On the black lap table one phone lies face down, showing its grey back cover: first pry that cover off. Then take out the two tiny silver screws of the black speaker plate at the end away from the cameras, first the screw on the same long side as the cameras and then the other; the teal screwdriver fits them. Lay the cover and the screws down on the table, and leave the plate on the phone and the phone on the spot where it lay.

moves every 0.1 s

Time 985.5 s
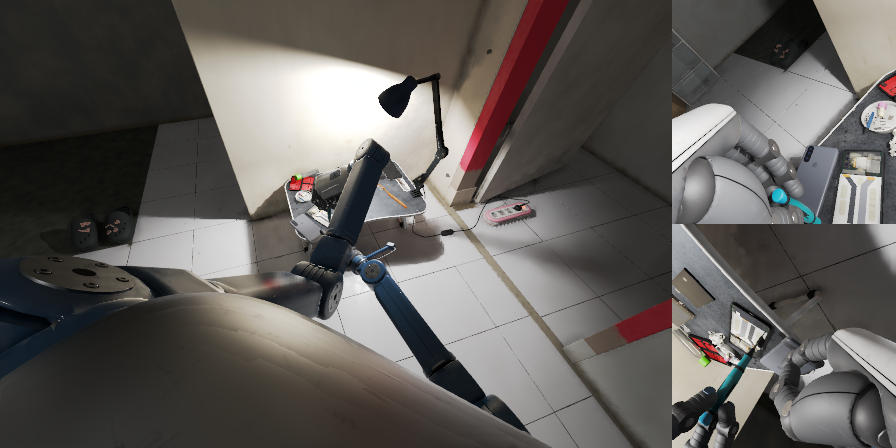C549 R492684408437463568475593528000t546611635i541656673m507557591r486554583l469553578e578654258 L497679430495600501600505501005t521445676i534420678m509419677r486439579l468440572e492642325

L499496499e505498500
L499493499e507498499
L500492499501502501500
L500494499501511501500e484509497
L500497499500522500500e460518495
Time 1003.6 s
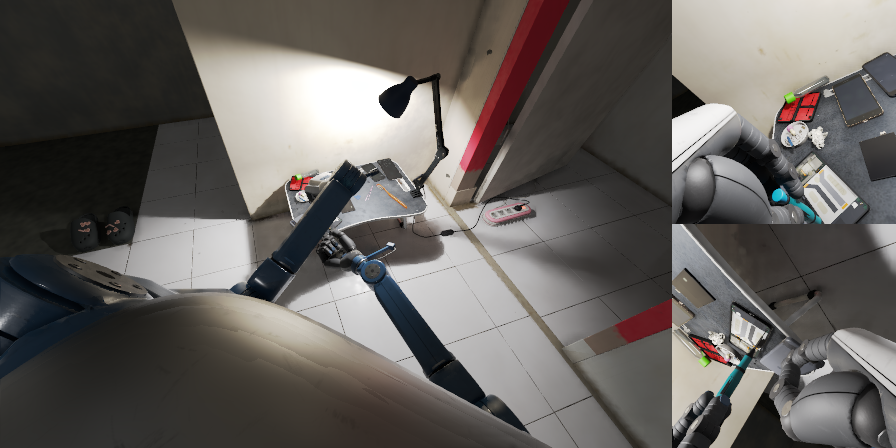C549 R492684408437462568475593528000t546611635i541656673m507557591r486554583l469553578e578654258 L496680429499600505566504425004t522445677i534420678m509419677r486439579l468440572e452655317

L502500500499473502500
L502500500499472501500e538490515
L502500500499472501500
L502500501499473502500
L502500501499474502500e543484511
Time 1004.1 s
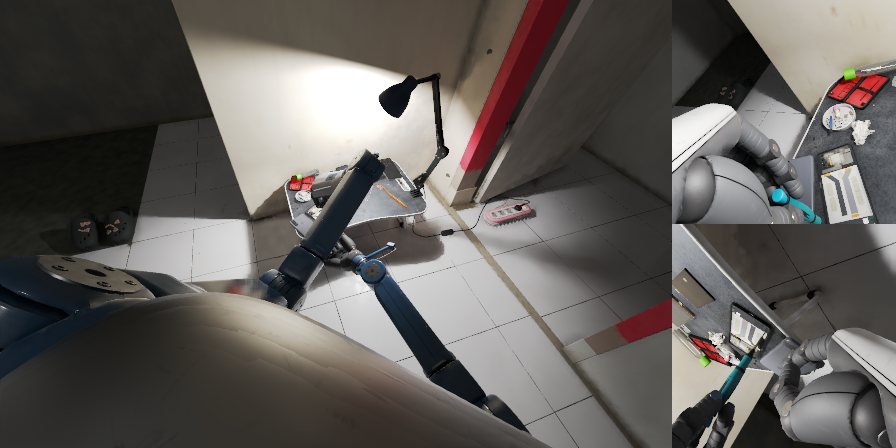C549 R488683406439463570475593528000t546611635i541656673m507557591r486554583l469553578e570653253 L493678427497600504593504464004t522445677i534420678m509419677r486439579l468440572e465648322

L501500501500478501500e544486504
L501500500500484501500e537488500
L501501499500492501500
hold
hold
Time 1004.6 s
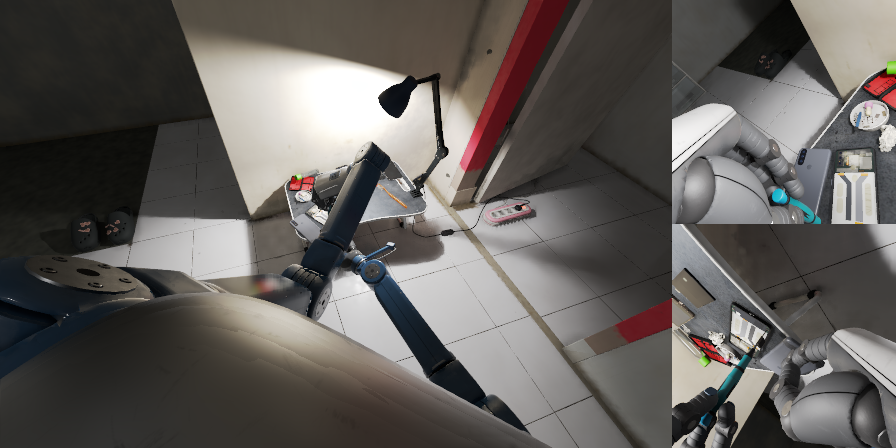C549 R488683406439462570475593528000t546611635i541656673m507557591r486554583l469553578e570653253 L493678427496600503599505488004t522445677i534420678m509419677r486439579l468440572e479644322

L500501499500500501500
L500500499
L500498499e505499500
L499496499e507498499
L500493499e506498499
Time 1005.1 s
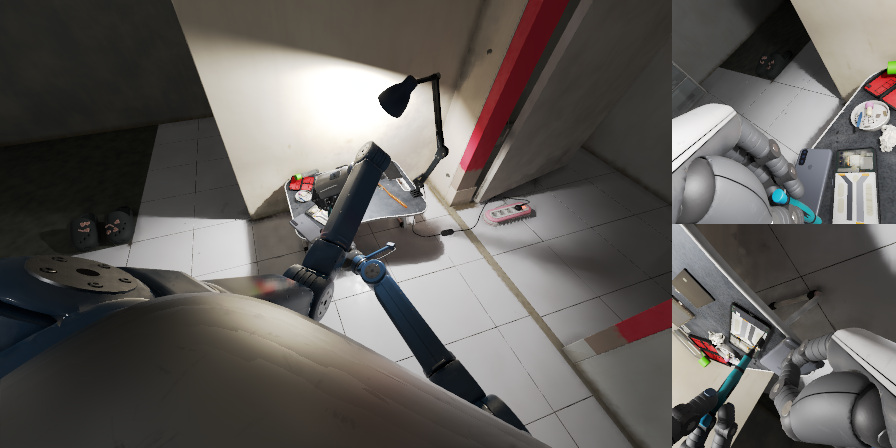C550 R488683406439463570475593528000t546611635i541656673m507557591r486554583l469553578e570653253 L493677427495600502599505488004t522445677i534420678m509419677r486439579l468440572e480643322

L500491499500502500500
L500494499500511500500e487507497
L498497499501523501500e466515492
L497499498501537501500e448523484
L497499497500548500500
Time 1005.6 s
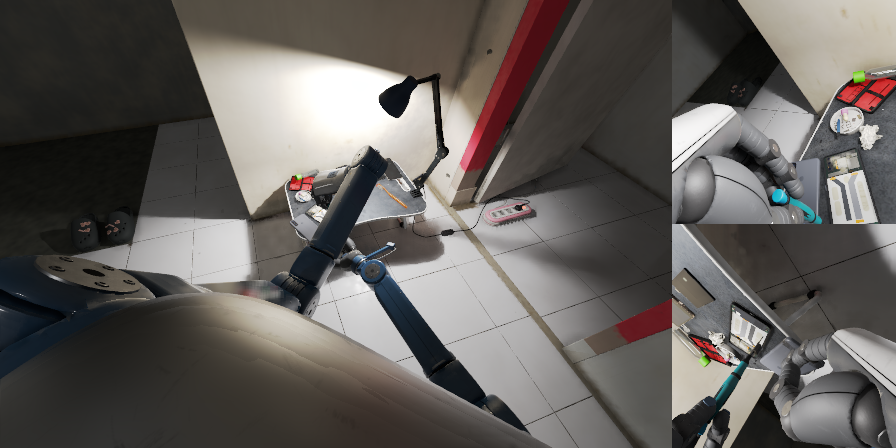C549 R492684408437462568475593528000t546611635i541656673m507557591r486554583l469553578e578654258 L496677429495600504591506459004t522445677i534420678m509419677r486439579l468440572e475651320

L497499496500554499500e430521477
L497498497501555498500e424514482
L497498498501553498500
L497498498501552498500
L497497499501549497500
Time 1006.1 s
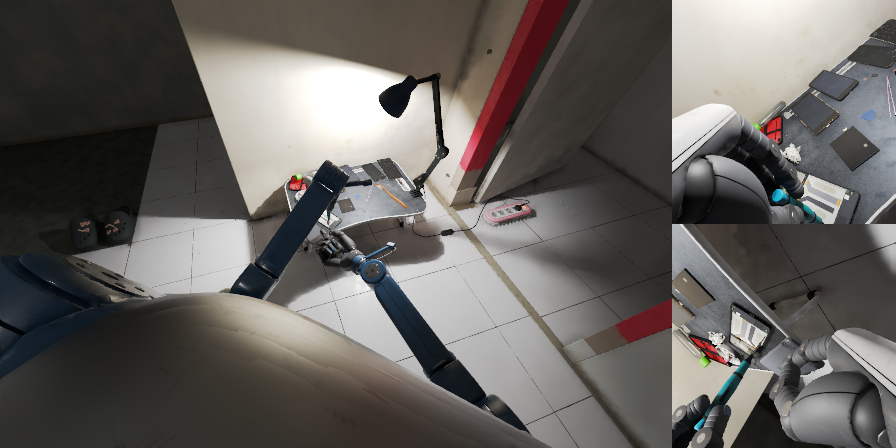C550 R488683406439463570475593528000t546611635i541656673m507557591r486554583l469553578e570653253 L492676427498600504513504401004t522445677i534420678m509419677r486439579l468440572e430654312

L497497499500545497500
L497497500500543497500
L497497501500542497500
L497497501500541497500
L498497502500540497500
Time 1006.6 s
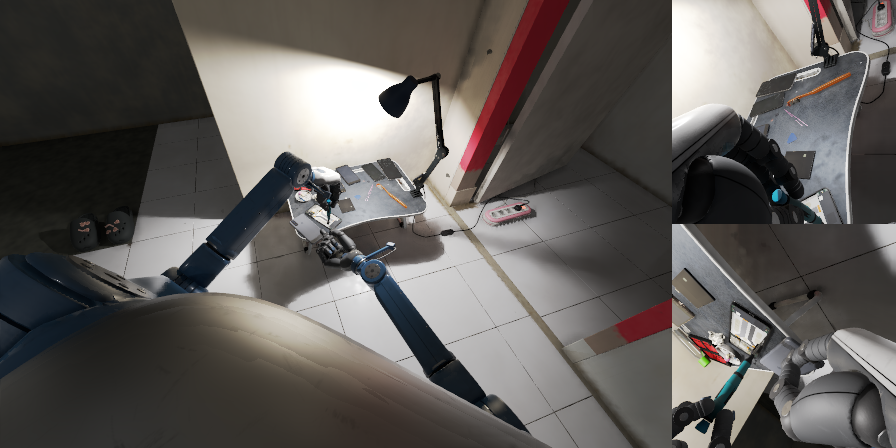C550 R488683406439463570475593528000t546611635i541656673m507557591r486554583l469553578e570653253 L491676427501600503437502423004t522445677i534420678m509419677r486439579l468440572e402641321

L498496503499539497500
L498497503499539497500
L499497503499539497500e500472534
L500497503499539498500e509472537
L500496504499540498500
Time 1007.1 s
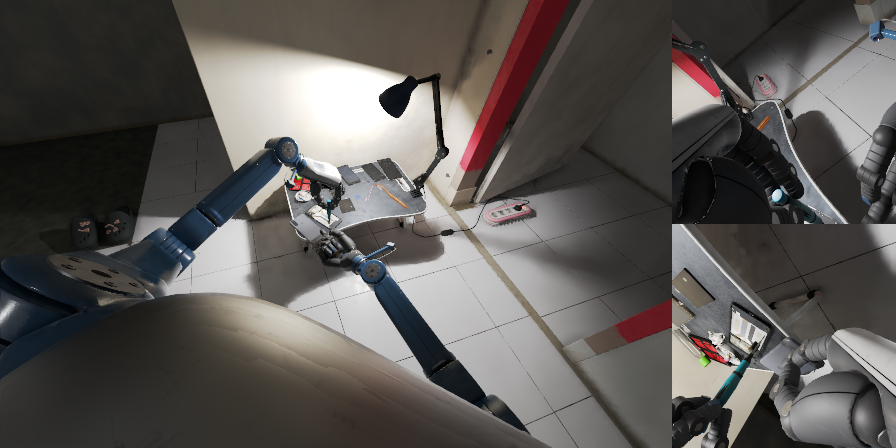C550 R487687406438463569475593528000t546611635i541656673m507557591r486554583l469553578e570657253 L490681427503600500401503485004t522445677i534420678m509419677r486439579l468440572e397630338

L500497503498542499500
L501497503498544500500
L503497503499546500500
L503496502499548500500
L503496501499543501500
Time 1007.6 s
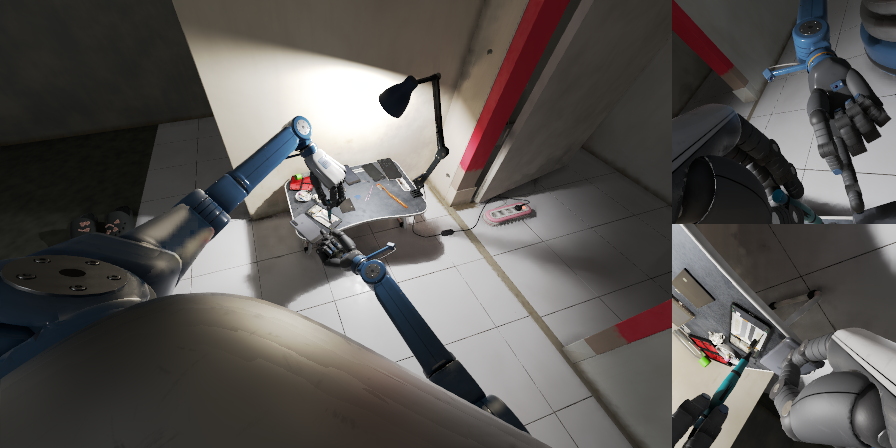C550 R487687406439462569475593528000t546611635i541656673m507557591r486554583l469553578e570657253 L490681428503600496423505564004t522445677i534420678m509419677r486439579l468440572e419618357

L503497501499533502500
L502499501499520502500
L501501500500508502500
L500501499500502502500
hold
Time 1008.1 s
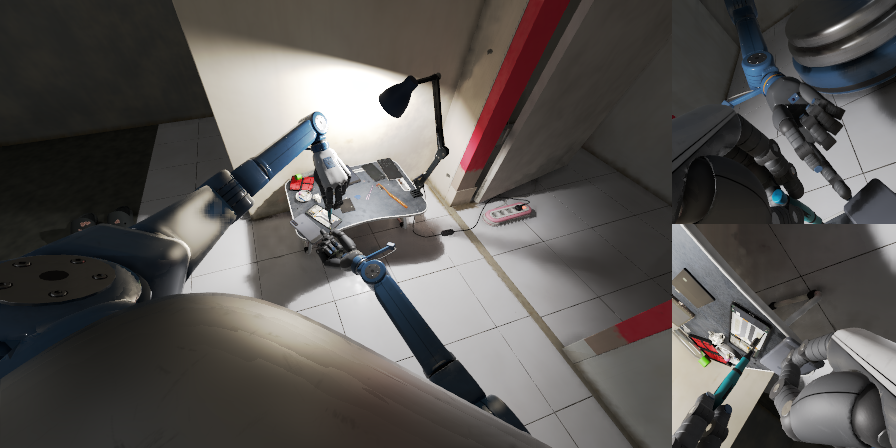C550 R486689405437463568475593528000t546611635i541656673m507557591r486554583l469553578e571659254 L489683428501600495447505585004t522445677i534420678m509419677r486439579l468440572e431613362

hold
hold
L501498499
L501499499
hold
L500500499
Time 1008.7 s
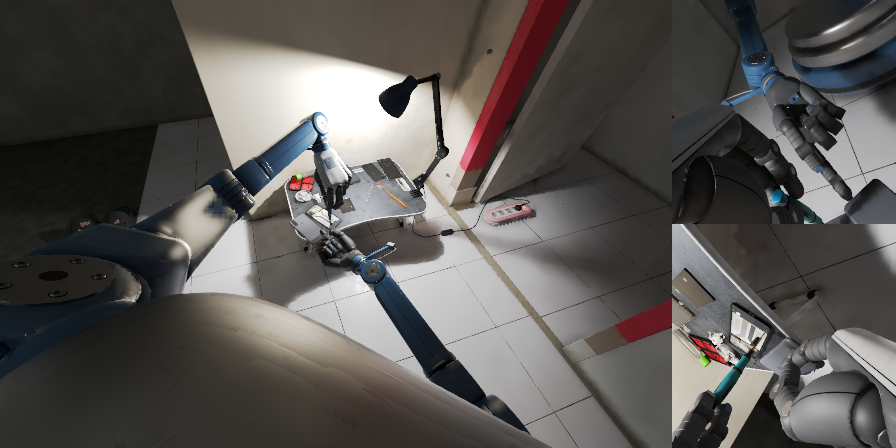C550 R486689405437463568475593528000t546611635i541656673m507557591r486554583l469553578e571659254 L490683428500600495447505585004t522445677i534420678m509419677r486439579l468440572e431613363

L500500499
L500500499
L500500499
L500501499
hold
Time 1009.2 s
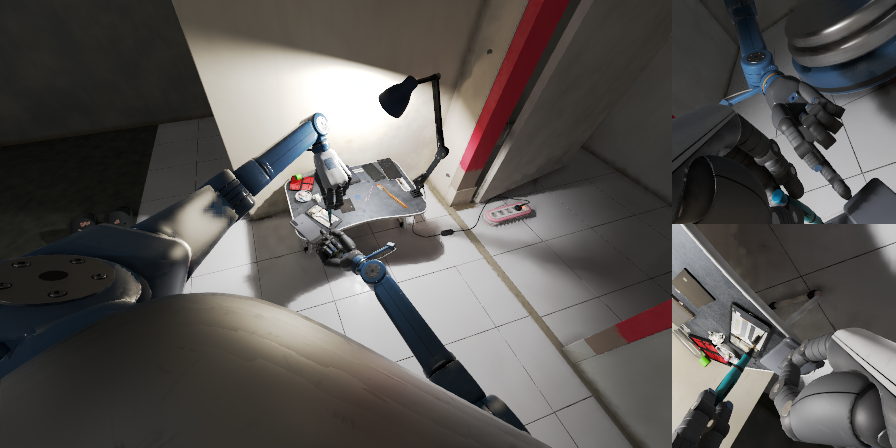C550 R486689405437463568475593528000t546611635i541656673m507557591r486554583l469553578e571659254 L490684429500600495447505585004t522445677i534420678m509419677r486439579l468440572e431613363

hold
L500500499500494500500
L499501499500488500500
L498501498500481500500
L498501497500476500500
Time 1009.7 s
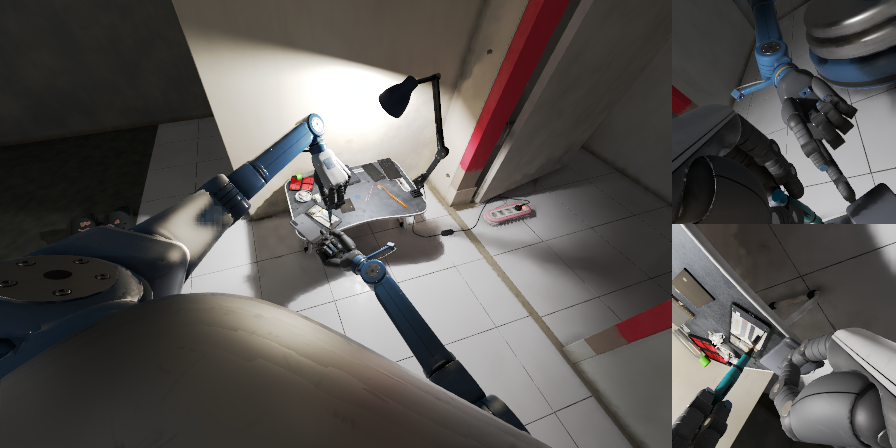C550 R486689405437463568475593528000t546611635i541656673m507557591r486554583l469553578e571659254 L490684429501600495434504575004t522445677i534420678m509419677r486439579l468440572e427616360

L497501497501473499500
L497501497501472499500
L497501498500473499500
L498501498500473499500e470514478
L498501497501473499500
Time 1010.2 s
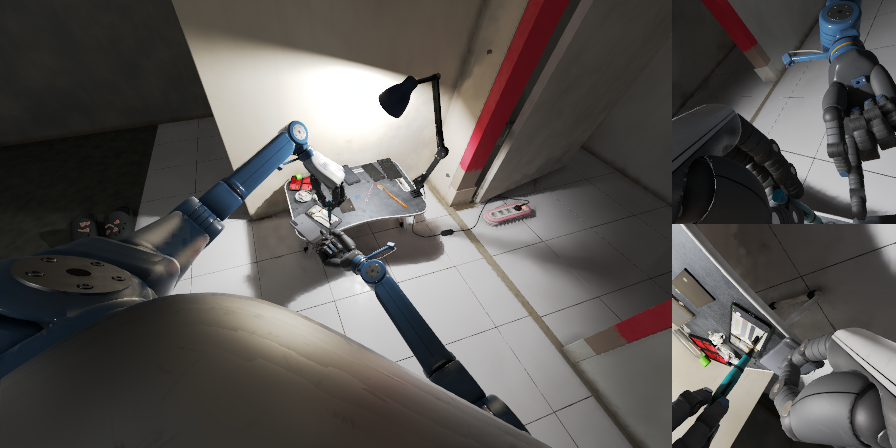C550 R486689405437463568475593528000t546611635i541656673m507557591r486554583l469553578e571659254 L489684428502600496406503534004t522445677i534420678m509419677r486439579l468440572e410624349

L498501496501473499500
L499501496501473499500
L499501497501473499500
L499501497501473499500
L499501497501473499500
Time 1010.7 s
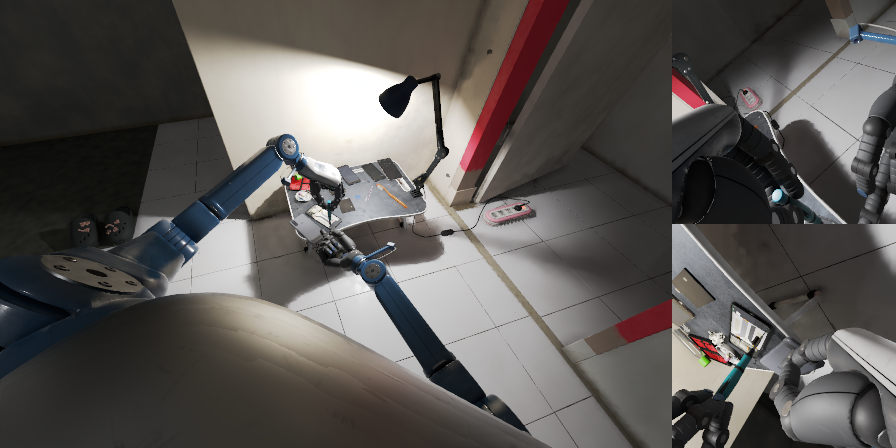C550 R487687406438463569475593528000t546611635i541656673m507557591r486554583l469553578e570657253 L490683428504600498401503485004t522445677i534420678m509419677r486439579l468440572e397629339

L499501496501473499500
L500501496501473499500
L501501496500473500500
L501501496500473501500
L501501496501473501500
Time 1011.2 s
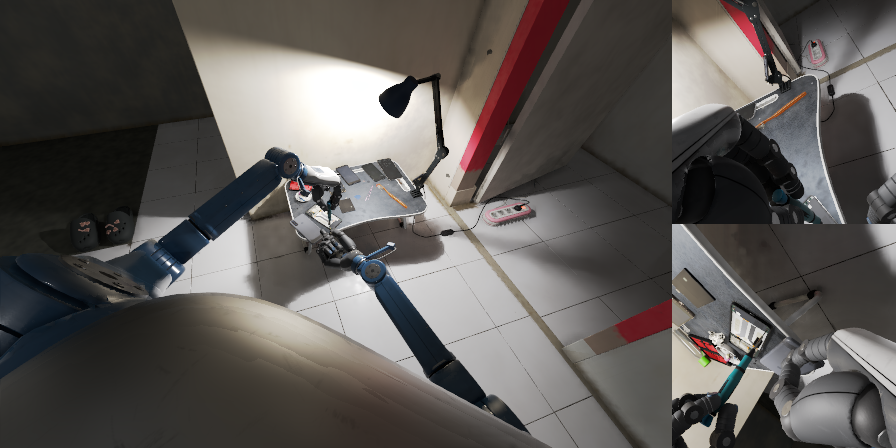C550 R488683406439463569475593528000t546611635i541656673m507557591r486554583l469553578e570653253 L491678427505600500421504439004t522445677i534420678m509419677r486439579l468440572e392630329

L501501497501473501500
L502501497501473501500e520524481
L501501498501473501500
L501501498501473501500
L501501498500473501500
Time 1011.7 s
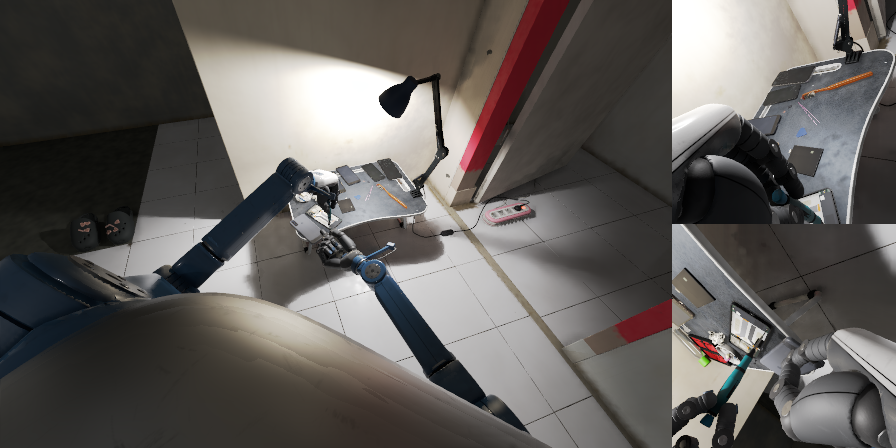C549 R492684408437463568475593528000t546611635i541656673m507557591r486554583l469553578e579654258 L495680429505600504463505407004t522445677i534420678m509419677r486439579l468440572e408643319

L502501498500473502500
L503500498500473502500
L503500498500473502500
L502501499500473502500
L502500499500473502500
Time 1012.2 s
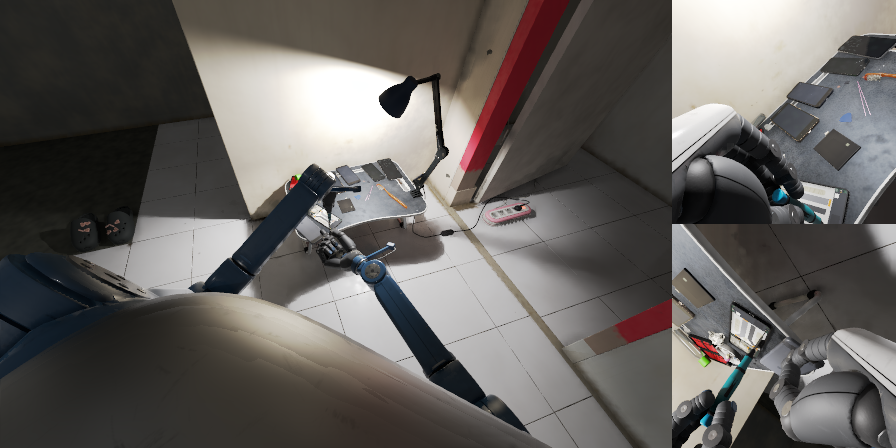C549 R492684408437463568475593528000t546611635i541656673m507557591r486554583l469553578e578654258 L495680429503600505512505401004t522445677i534420678m509419677r486439579l468440572e427653314

L503500499500473502500
L503501500499473502500e541504506
L503500500499473502500
L502500500499473502500
L503500500500473502500
